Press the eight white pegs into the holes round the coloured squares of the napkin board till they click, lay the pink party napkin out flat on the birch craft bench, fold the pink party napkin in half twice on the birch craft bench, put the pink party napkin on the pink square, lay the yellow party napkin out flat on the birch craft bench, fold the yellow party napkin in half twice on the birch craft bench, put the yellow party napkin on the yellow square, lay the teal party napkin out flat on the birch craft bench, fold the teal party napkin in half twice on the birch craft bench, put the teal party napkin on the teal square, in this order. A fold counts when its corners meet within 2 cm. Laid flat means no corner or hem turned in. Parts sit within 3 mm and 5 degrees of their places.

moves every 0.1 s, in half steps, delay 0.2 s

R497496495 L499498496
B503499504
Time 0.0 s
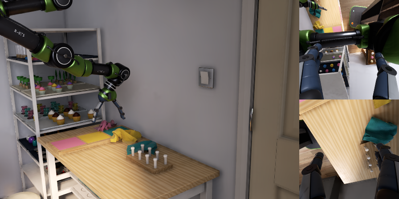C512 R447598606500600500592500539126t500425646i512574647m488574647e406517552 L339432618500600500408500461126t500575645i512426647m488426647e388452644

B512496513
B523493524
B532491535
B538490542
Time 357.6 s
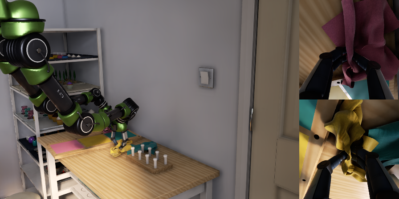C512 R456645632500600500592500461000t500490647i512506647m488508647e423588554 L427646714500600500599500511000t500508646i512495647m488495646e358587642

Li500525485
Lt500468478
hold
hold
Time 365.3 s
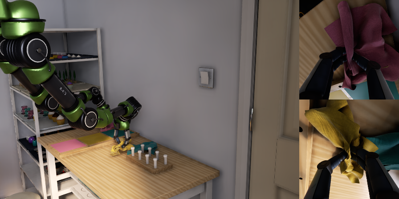C512 R460645636500600500592500460000t500490647i512506647m488508647e426584558 L420645725494600508600506507000t500507645i512496646m488496646e358585647

R502498500 L492498509
R502498500 L492498509504502503500
R502500500 L492498509
R502500502 L492498509504502503500
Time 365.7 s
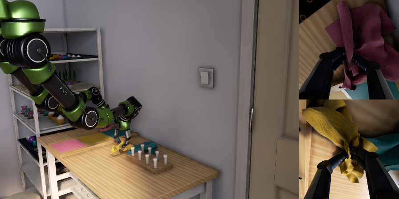C512 R460645637500600500592500460000t500490647i512506647m488508647e426584559 L420645726493599509600506507000t500507645i512496646m488496646e358585647

L494498509
L494498509
R500498500 L494498509504500501500
R502498500 L492498509504502503500
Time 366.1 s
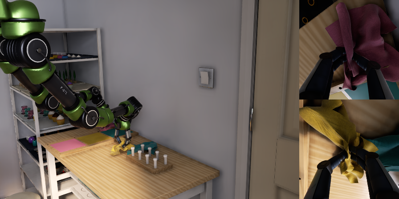C512 R460645637500600500592500460000t500490647i512506647m488508647e427583559 L419645727492599510600507506000t500507645i512496646m488496646e358584648

R502498500 L492498509504502503500
R502498500 L492498511504502503500
R502498500 L492498511
R502498500 L490498510504500501500
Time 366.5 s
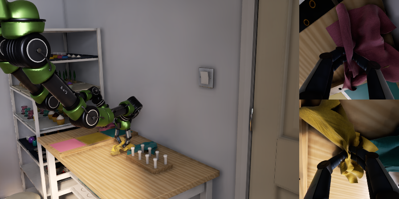C512 R461645638500600500592500460000t500490647i512506647m488508647e427583560 L418645728491599511600508505000t500507645i512496646m488496646e358584648

R502498500 L490498508504500503500
R502500500 L490498508504502503500
L492498509504502503500
R500500498 L492498509
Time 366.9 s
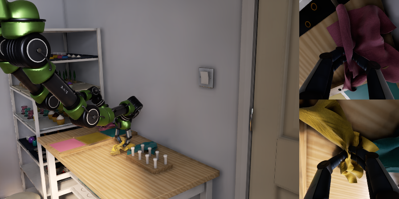C512 R461645639500600500592500460000t500490647i512506647m488508647e427582561 L417645729490599513599509505000t500507645i512496646m488497646e358584649

L493498507
R501500496
hold
hold
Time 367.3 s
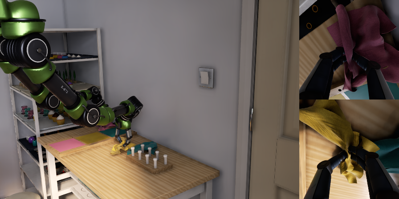C512 R461645639500600500592500460000t500490647i512506647m488508647e428581561 L417645730490599513599510504000t500507645i512496646m488497646e358583649

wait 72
R502500492 L495498503
L495498505
hold
R502500490
hold
R500502490
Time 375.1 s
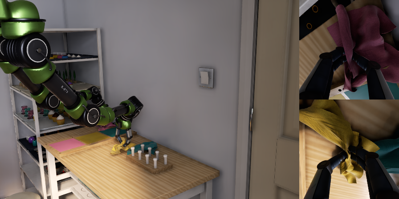C512 R462645639500600501592500460000t500490647i512506647m488508648e428581561 L417645730490599513599510504000t500507645i512496646m488497646e358583649

R500502490 L493498505
hold
R502502490 L493498507
R502502490
R502502488
hold
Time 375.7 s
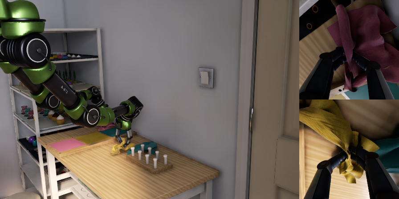C512 R462645639500600501592500460000t500490647i512506647m488508648e428582561 L417645730490599513599510504000t500507645i512496646m488497646e358583649

R502500488
R502500488
R502502488 L495498507
R502502488
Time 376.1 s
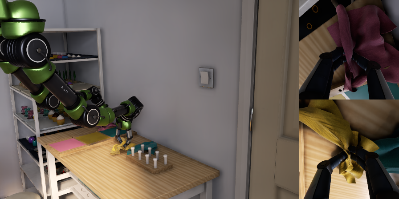C512 R462645638500600501592501460000t500490647i512506647m488508648e428582560 L416645730490599513599510504000t500507645i512496646m488497646e358583649

R504502489 L495498507
R504502489
R505502487 L493498507
R505502487
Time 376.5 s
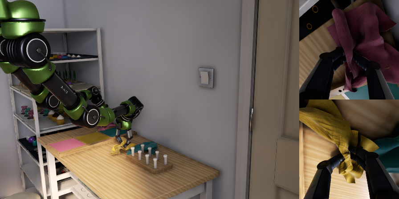C512 R462645638500600501592501460000t500490647i512506647m488508648e428582560 L416645731490599513599510504000t500507645i512496646m488497646e358583650

L493496507
R505502487 L492496509
hold
R505502485
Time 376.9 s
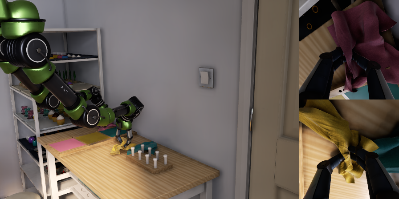C512 R462645638500600501592501460000t500489647i512505647m488508648e428582560 L416646731490599513599510504000t500507645i512496646m488497646e358583650

hold
hold
R505504485 L492496509
hold
R505502485
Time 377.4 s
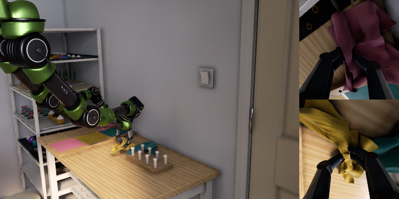C512 R463645637500600501592501461000t500489647i512505647m488508648e428582560 L416646731490599513599510503000t500507645i512496646m488497646e358583650

R505502483
hold
R505504483 L492494511
R505504483
hold
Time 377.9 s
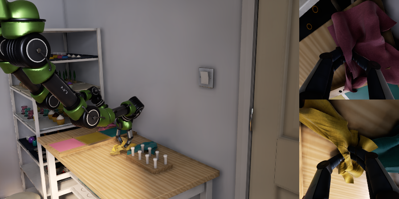C512 R463645637500600501592501461000t500489647i512504647m488508648e428583559 L416646731490599513599510503000t500507645i512496646m488497646e358583650

R506502481
hold
R508504481
hold
R508504481 L492494511
hold
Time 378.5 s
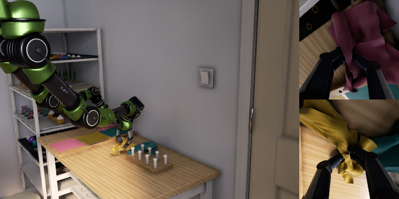C512 R463645637500600501592501461000t500489647i512504647m488508648e428583559 L416646731490599513599510503000t500507645i512496646m488497646e358583650

R506504481 L489496512
R506504481
R508504479
Ri500475484
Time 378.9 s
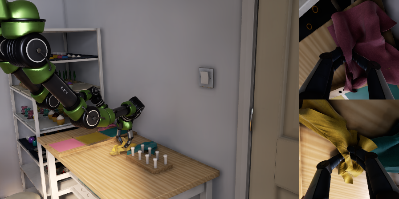C512 R463645636500600502592501461000t500488647i512503647m488508648e428583559 L416646731490599513599510503000t500507645i512496646m488497646e358583650

R508506479 L489496512
R506506479
hold
R507504477
hold
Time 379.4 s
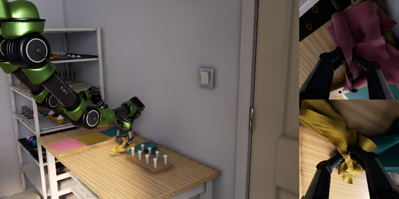C512 R463645636500600502592501461000t500488647i512502646m488508648e428583559 L416646731490599513599510503000t500507645i512496646m488497646e358583650

R507504477 L489496514
hold
R507506477
hold
R509506477
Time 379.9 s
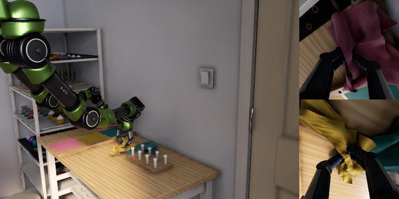C512 R464645635500600502592501461000t500488647i512502646m488508648e428583558 L416646731490599513599510503000t500507645i512496646m488497646e358583650

L487496514
R509506477
R509506477
R509506475
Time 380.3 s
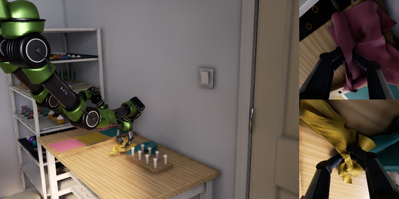C512 R464645635500600502592501461000t500487647i512501646m488507648e428583558 L416646731490599513599510503000t500507645i512496646m488497646e358583650

L489496516
hold
R507506477 L487496516
hold
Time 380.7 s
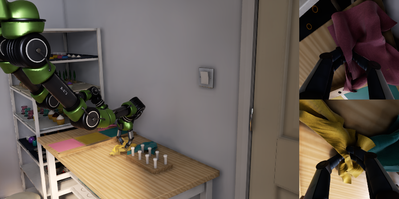C512 R464645635500600502592501461000t500487647i512501646m488507648e428584558 L416646731490599513599510503000t500507645i512496646m488497646e358583650

hold
Rt500540474
hold
hold
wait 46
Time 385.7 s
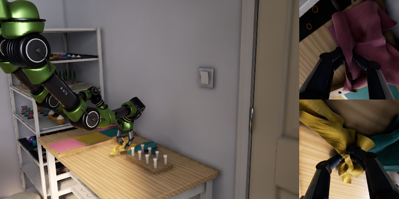C512 R464645635500600502592501461000t500487647i512501646m488507648e428584557 L416646731490599513599510503000t500508645i512496646m488497646e358583650

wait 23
R509504477
L486496518
hold
R509506477i500478486
R509506475
L488496518
L488494520
